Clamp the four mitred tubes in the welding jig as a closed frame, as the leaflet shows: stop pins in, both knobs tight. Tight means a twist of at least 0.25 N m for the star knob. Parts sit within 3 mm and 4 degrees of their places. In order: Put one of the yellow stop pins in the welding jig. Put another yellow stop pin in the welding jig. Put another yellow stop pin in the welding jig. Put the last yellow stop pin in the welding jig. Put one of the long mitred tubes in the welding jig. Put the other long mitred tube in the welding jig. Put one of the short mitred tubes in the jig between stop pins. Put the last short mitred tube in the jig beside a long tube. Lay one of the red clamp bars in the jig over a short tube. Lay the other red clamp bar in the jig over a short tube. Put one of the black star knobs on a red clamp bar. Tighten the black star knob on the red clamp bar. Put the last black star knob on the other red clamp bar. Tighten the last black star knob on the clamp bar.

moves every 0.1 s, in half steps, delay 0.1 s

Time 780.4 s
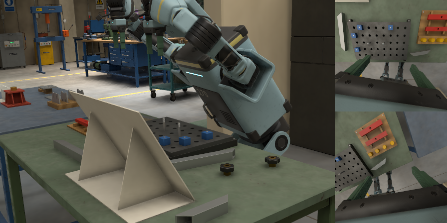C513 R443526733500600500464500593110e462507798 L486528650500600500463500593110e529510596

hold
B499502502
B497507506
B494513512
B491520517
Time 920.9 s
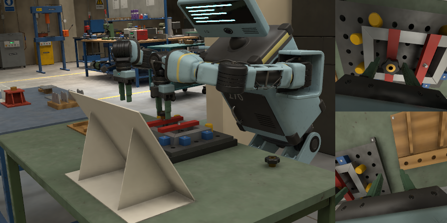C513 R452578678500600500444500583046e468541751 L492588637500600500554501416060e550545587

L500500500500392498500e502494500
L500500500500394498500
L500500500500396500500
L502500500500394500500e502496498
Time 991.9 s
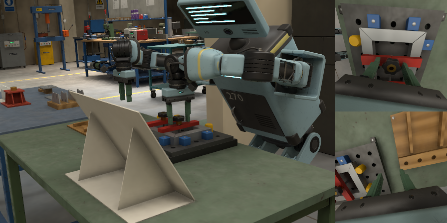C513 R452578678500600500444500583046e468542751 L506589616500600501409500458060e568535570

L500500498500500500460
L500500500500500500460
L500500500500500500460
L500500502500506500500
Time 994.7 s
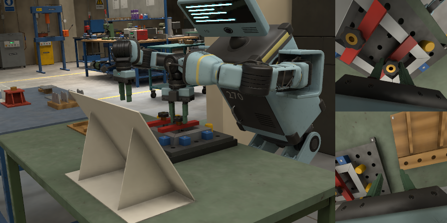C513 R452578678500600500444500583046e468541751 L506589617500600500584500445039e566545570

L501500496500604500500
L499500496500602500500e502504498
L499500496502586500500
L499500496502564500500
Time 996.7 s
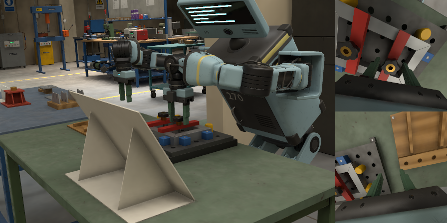C513 R452578678500600500444500583046e468542751 L506589616500600500577500436060e567545569

L500500500502394498500
L500500500500396498500
L500502500500394498500e502494500
L500500500500396500500
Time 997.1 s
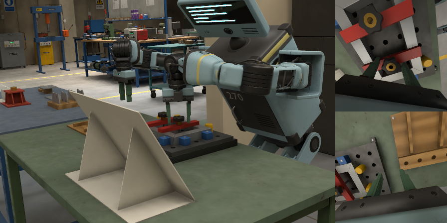C513 R452578678500600500444500583046e468541751 L506589616500600501599500510060e567544569

L500500500500394500500
L500502500500394500500e502490500
L500500500500394500500
L500498500500394500500
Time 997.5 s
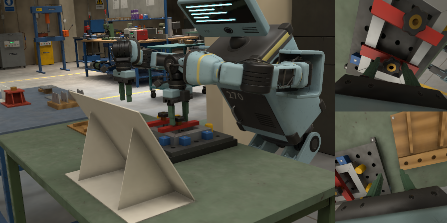C513 R452578678500600500444500583046e468541751 L506589616500600500563500578060e567542569

L502500500500394500500e502490500
L502500500500394500500
L500498500502394500500
L500498500502394500500e502490500
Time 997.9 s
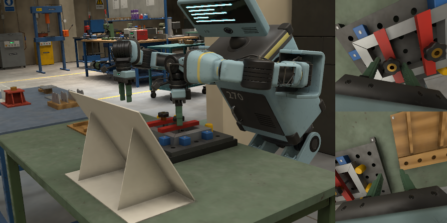C513 R452578678500600500444500583046e468541751 L506589616500600500489500599060e568540569

L500500500500396500500
L500500500500394498500
L500500500502394500500e500490502
L500500500500394500500
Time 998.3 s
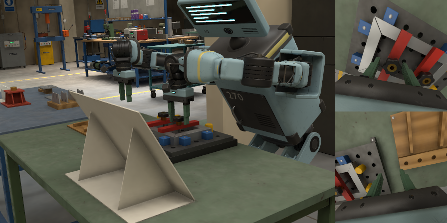C513 R452578678500600500444500583046e468541751 L506589616500600500421500562060e568539569

L500500500500394500500
L500500500500398500500e502486502
L500500500500414500500
L500500500500434500500
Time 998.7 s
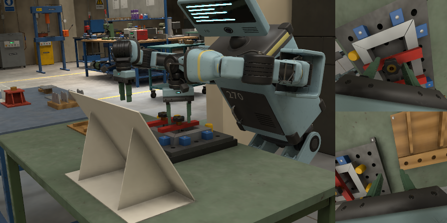C513 R452578678500600500444500583046e468541751 L506589616500600500401500488060e568536570

L498500502500464500500
hold
L500500500
L500500500500502500495
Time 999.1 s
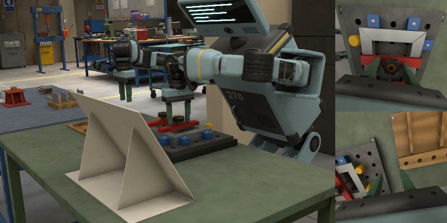C513 R452578678500600500444500583046e468541751 L506589616500600500409500458060e568535570

hold
L500500500500500500495
L500500500500500500495
L500500500500500500495
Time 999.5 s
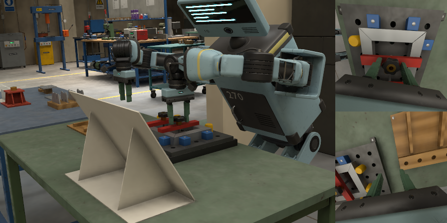C513 R452578678500600500444500583046e468541751 L506589616500600500409500459052e568535570

L500500500500500500495
L500500500500500500495
L500500500500500500495
L500500500502500500495
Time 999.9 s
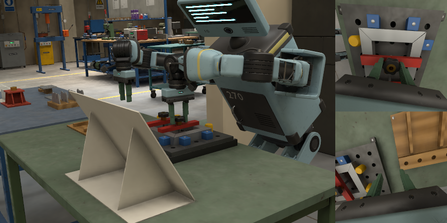C513 R452578678500600500444500583046e468541751 L506589616500600500409500459042e568535570

L502500500502500500495
L502500500500500500500
hold
L502500500500504500500
L500500500500528500505
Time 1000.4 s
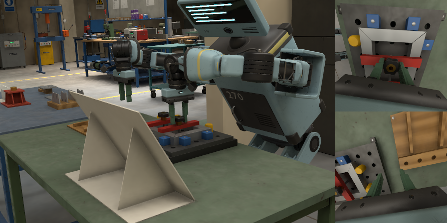C513 R452578678500600500444500583046e468541751 L506589616500600500409500459039e568535570

L500500500500556500500
L502500500500580500500e502504498
L502500498500596500500
L502500500500602500500
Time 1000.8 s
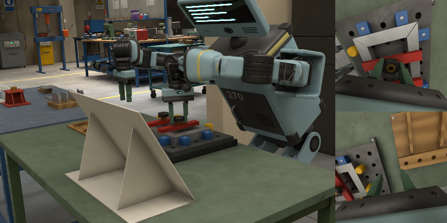C513 R452578678500600500444500583046e468541751 L506589616500600501400500495039e568536570

L502500500500602502500
L502500500500604502500e500506498
L502500500500604502500
L504500499500604502500
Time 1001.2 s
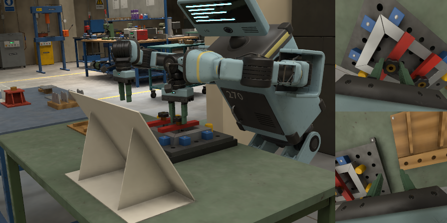C513 R452578678500600500444500583046e468541751 L506589616500600500425500566039e567539570

L504500499500604502500
L504500499500604502500e502506498
L504500499500604500500
L504500497500604500500
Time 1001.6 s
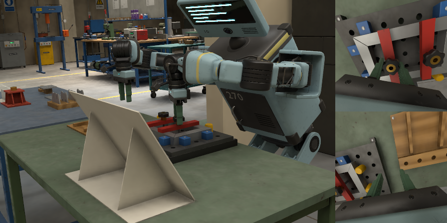C513 R452578678500600500444500583046e468541751 L506589616500600500493500600039e567541569

L504500497500604500500e502506498
L504500497500602500500
L504500497500604502500
L503500495500604502500e502504498
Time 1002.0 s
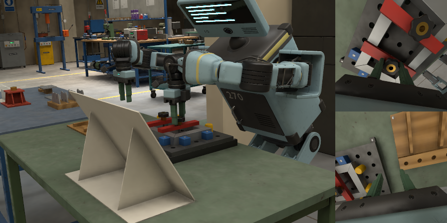C513 R452578678500600500444500583046e468541751 L506589617500600500565500576039e567542570

L503500495500600500500
L503500495500584500500
L503500495500562500500
L503500495500534500500
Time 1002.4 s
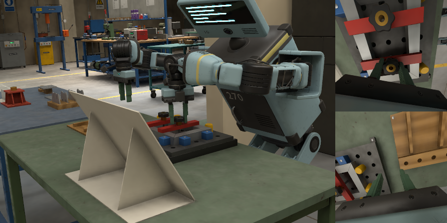C513 R452578678500600500444500583046e468541751 L506589617500600501599500514039e567544569

L503500495500512500500
hold
hold
L503500495500512500500
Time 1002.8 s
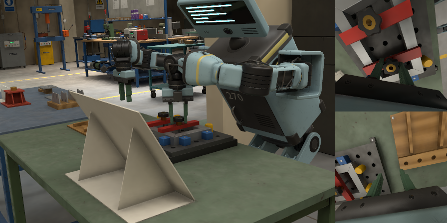C513 R452578678500600500444500583046e468541751 L506589617500600501600500498039e566544569

L503500495500526500500
L503500495500530500500e504496497
L503500495500528500500
L503500495500518500500
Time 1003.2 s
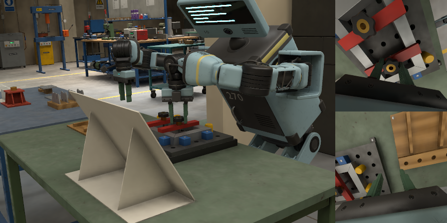C513 R452578678500600500444500583046e468542751 L506589617500600501598500483039e566544569

hold
hold
L501500496500512500500
L501500496500526500500
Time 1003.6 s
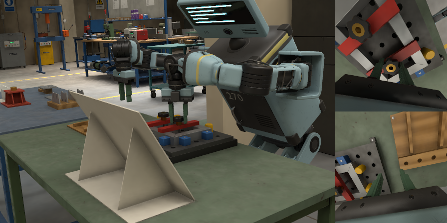C513 R452578678500600500444500583046e468542751 L506589617500600501597500474039e566544569

L501500496500532502500
L501500496500530502500
L501500496500518500500
hold
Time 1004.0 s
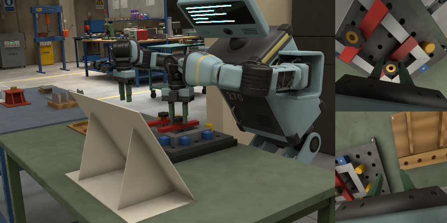C513 R452578678500600500444500583046e468542751 L506589617500600501589500454039e566545569

hold
L501500496500512502500
L501500496500526502500
L501500496500530502500
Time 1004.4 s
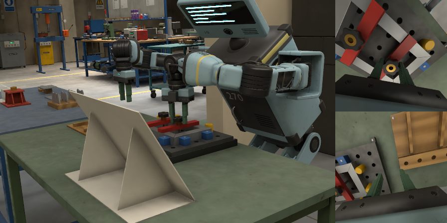C513 R452578678500600500444500583046e468542751 L506589617500600501586500448039e566545569

L501500496500528502500e504496497
L501500496500518502500
hold
hold
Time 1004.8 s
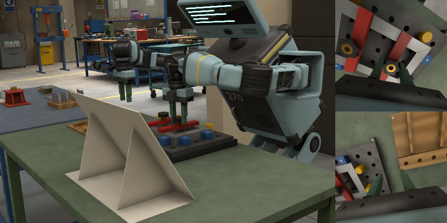C513 R452578678500600500444500583046e468542751 L506589617500600501574500433039e566545569

L501500496500514502500
L501500496500526502500
L499500496500532502500
L499500496500530502500
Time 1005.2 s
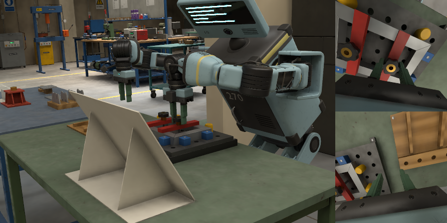C513 R452578678500600500444500583046e468542751 L506589617500600501569500427039e566545569

L499500496500520502500
hold
hold
L499500496500506500490
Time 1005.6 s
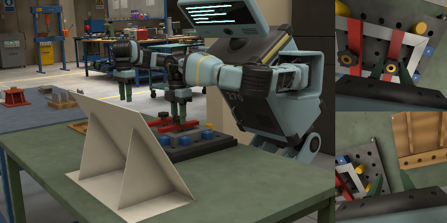C513 R452578678500600500444500583046e468542751 L506589617500600501555500417039e566546569

L499500496500512500500
L499500496500516500500
L499500496500514500500
L499500496500510500500
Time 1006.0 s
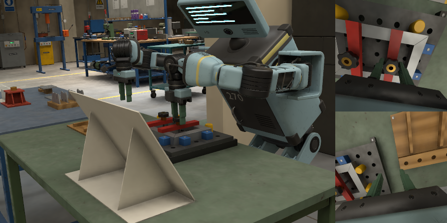C513 R452578678500600500444500583046e468542751 L506589617500600501550500413038e566546569

hold
hold
hold
hold
L499500496500508502500
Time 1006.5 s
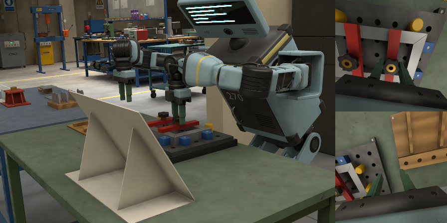C513 R452578678500600500444500583046e468542751 L506589617500600501547500411038e566546569

L499500496500512502500
L499500496500516502500
L499500496500516502500
hold
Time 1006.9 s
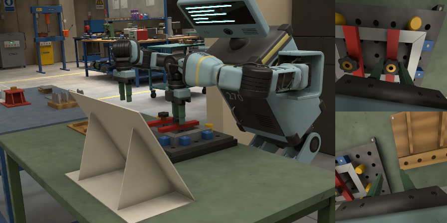C513 R452578678500600500444500583046e468542751 L506589617500600501542500409038e566546569

hold
hold
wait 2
L500500498500504500522
hold
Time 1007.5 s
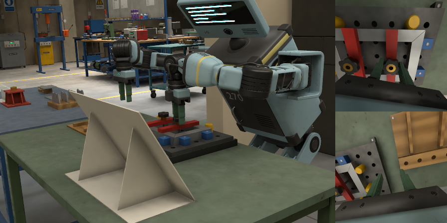C513 R452578678500600500444500583046e468542751 L506589617500600501538500407038e566547569

L500500498
hold
R500498502500500500504 L500490500500498502500e502486500
R500496502 L500470500500494500500
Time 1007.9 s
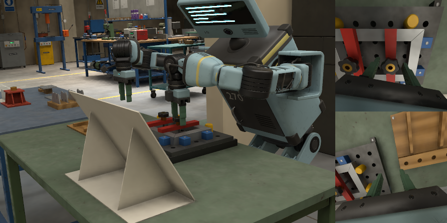C513 R452578678500600500444500583046e468542751 L506589616500600501536500407060e566547569

R501494504 L505450495500490500506
R501492508 L511436492500486500500
R502492510 L519440482500480500503e519462490
R501492508 L528460474500472500500e535460481
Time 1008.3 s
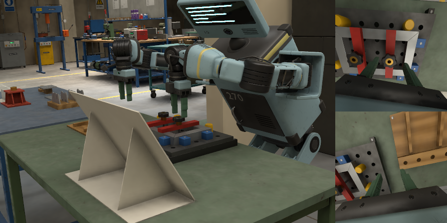C513 R452577679500600500444500583050e468541752 L507579615500600501543501410066e567541569

R501492508500500500504 L536476465500468500500e548466473
R501492508 L544486461502466500500
R501490508 L546484461500466500503
R501492508 L545484459500466498500
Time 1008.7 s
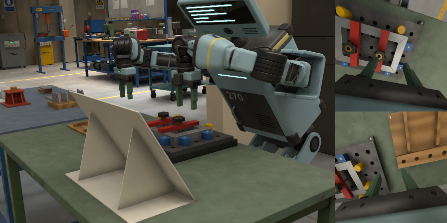C513 R453575681500600500444500583054e468541753 L515573608499600501562501422068e577534564

R500492510500500500504 L543484459500466498500
R500492510 L543486459500468498500e551490478
R502490510 L543486459500468500503
R502490510 L543486459500466500500
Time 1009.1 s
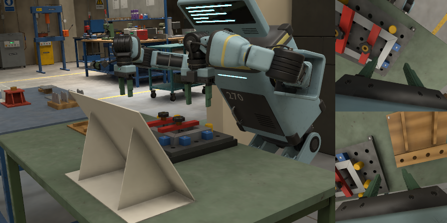C513 R453573683500600500444500583058e469540755 L524570600500600501580501440071e588533558

R501490508500500500505 L543486459500466498500
R500490508 L541488460500468498500
R500490508 L542492462500468500500
R502492510e504486509 L540494462500466500500e553498488
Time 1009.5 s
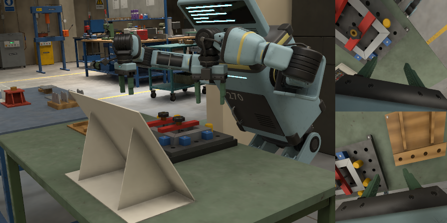C513 R453571685500600500444500583063e469539757 L534567591500600500592500462074e599533555

R502492510500500500504 L538494462502466500503
R501492508 L536496465500468500500
R501492508 L536498467500468498500
R501490508 L536498465500466498500
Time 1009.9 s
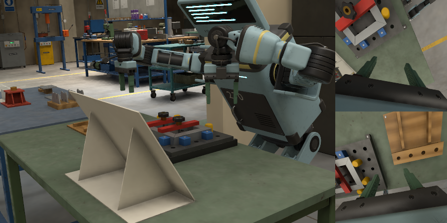C513 R453569687500600500444500583067e470537758 L542565584499600501599501483077e610533552

R502490510500500500504 L536498465500468500500
R502492510 L538500464500468500500
R502492510500500500503 L538500464500466498505
R500492510e505486507 L536500465500466498500
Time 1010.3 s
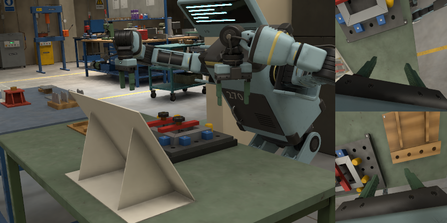C513 R454567689500600500444500583071e470537760 L551565575499600501599501511077e620535551

R500492508 L536500467500468500500e545504502
R501490508 L538502466500468500500
R501490508500500500504 L535502469500470500500
R502494510 L531504472500472498500
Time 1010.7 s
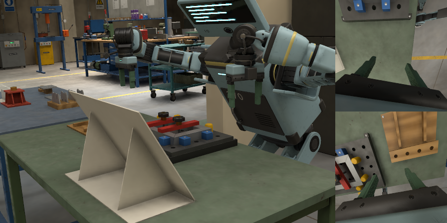C513 R454565690500600499444500583074e471534762 L558565569499600501594500533082e630537552

R501492508 L522500477500478500500
R501492508 L514500485500486500503
R501494506 L509502492500492500500
L504502497500496498495
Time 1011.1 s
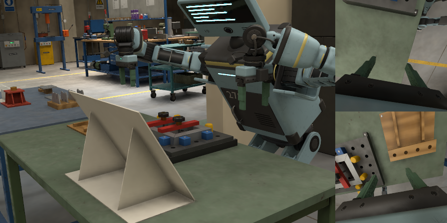C513 R454563692500600500444500583078e472534763 L564566563499600501586500551085e635539552

R498500502500500500505 L502500498
hold
R500500500500500500497
hold
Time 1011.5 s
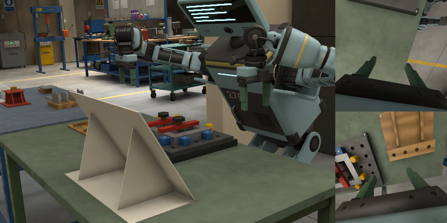C513 R454563693500600500444500583083e472534764 L565566562500600501585499552080e636539552

hold
hold
hold
hold
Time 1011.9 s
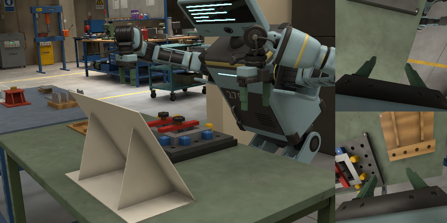C513 R454563693500600500444500583080e472534763 L565566562500600501585499552080e636539552

hold
hold
hold
hold
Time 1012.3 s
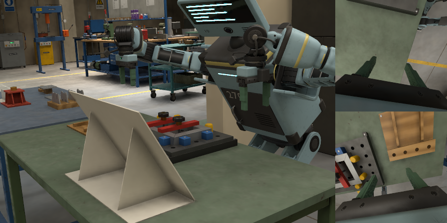C513 R454563693500600500444500583080e472534763 L565566562500600501585499552080e636539552

hold
hold
hold
hold
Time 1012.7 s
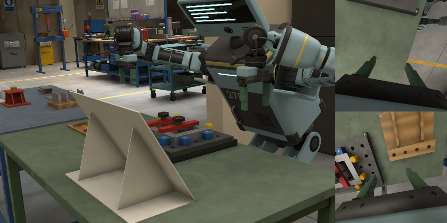C513 R454563693500600500444500583080e472534763 L565566562500600501585499552080e636539552

done
